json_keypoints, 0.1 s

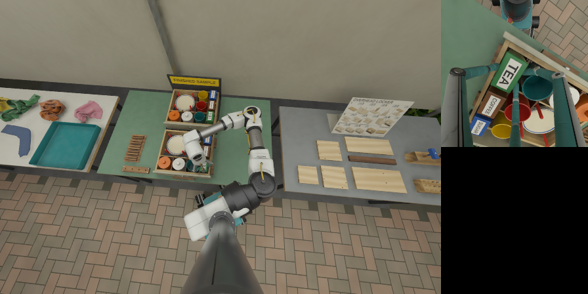R 315 -19 102, -1 -1 -100, 53 85 -1, 47, tips 0 -44 198, 18 14 197, -18 15 197. Base. Camera 38 -23 1083, 33 -16 -93, -44 -90 0
{"arm": {"points": [316.6, -17.8, 222.1, 297.6, -47.6, 102.6, 333.2, 9.2, 101.6], "thumb": [0.0, -43.6, 198.2], "index": [17.6, 14.4, 196.8], "middle": [-18.2, 14.7, 197.1]}, "base": [0.0, 0.0, 0.000]}

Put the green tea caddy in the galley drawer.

{"arm": {"points": [316.7, -17.2, 224.6, 296.7, -48.3, 105.1, 334.3, 11.4, 104.1], "thumb": [0.0, -46.3, 198.2], "index": [20.6, 14.5, 196.8], "middle": [-20.2, 14.8, 197.1]}}
